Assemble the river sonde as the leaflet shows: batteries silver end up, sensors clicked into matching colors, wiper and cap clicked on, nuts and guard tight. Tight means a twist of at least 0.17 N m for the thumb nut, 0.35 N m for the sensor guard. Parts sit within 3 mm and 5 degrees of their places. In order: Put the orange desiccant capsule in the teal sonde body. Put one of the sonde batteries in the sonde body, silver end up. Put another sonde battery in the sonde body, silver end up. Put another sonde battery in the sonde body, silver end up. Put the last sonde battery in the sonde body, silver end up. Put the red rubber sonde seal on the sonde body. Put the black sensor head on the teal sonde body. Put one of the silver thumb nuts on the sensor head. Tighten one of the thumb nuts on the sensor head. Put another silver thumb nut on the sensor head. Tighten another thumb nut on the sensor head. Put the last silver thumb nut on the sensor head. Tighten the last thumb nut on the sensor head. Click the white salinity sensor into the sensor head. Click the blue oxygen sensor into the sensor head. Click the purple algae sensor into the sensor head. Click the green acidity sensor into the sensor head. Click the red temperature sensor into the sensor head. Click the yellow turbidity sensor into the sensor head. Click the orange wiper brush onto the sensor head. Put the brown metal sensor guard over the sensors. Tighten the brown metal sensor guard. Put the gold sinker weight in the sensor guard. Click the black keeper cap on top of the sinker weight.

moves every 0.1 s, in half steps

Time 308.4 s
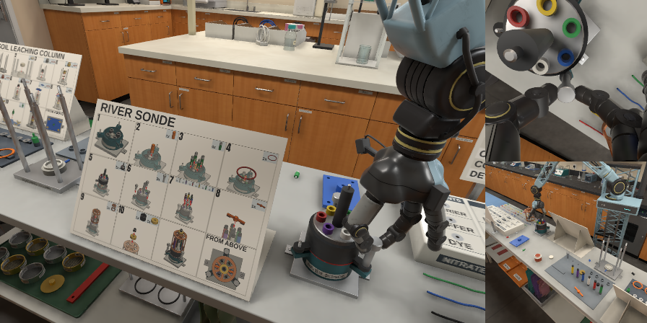C530 R565583341500600500598500522019t500478675i530602674m500520678r470600674e488428328

R500498500498556499500i500498501r500498501
R500498500498522499500
R500498500500504500500
hold
Rt500511496i500499500m500483493r500499500
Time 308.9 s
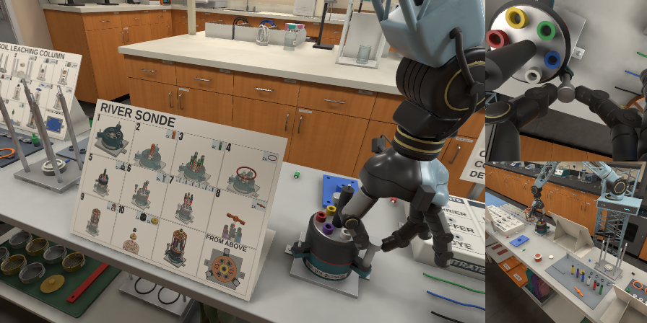C530 R565583341500600500600500496018t500478675i530600674m500520678r470598675e487428331

Rt500505499m500493498
Rt500499500i500501500m500500501r500501500
Rm500501500
hold
Rt500500499m500501499
Rt500498499m500502499
Rt500497500m500503500
Rt500497500m500502500
Rt500499500i500508495m500502500r500508495
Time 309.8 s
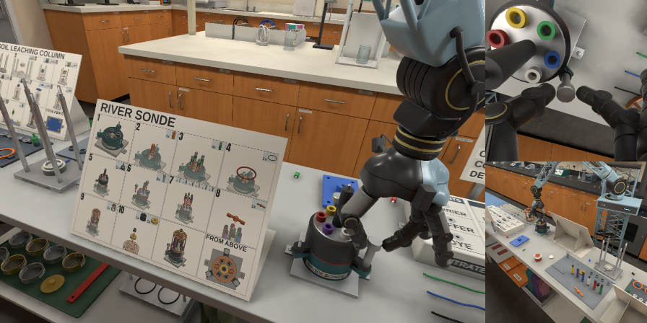C530 R565583341500600500600500496027t500474675i530601674m500524678r470599675e487428331

R499500502500498500500t500499500i500511493r500513492
R500500500500472500500i500511492r500514491
R498500499500438500500i500511492r500514490
R499500497500418500500i500512491r500513490
R501500498500414500500i500511491r500510492
